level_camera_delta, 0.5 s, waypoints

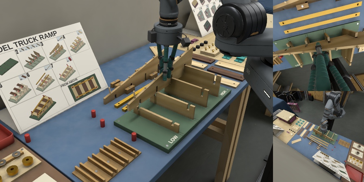R 110 472 939, 0 100 0, 16 0 99, 15. Base. Camera 572, 0 50 87, 100 0 0

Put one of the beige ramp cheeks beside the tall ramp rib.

R500516501500500500485 B500500500
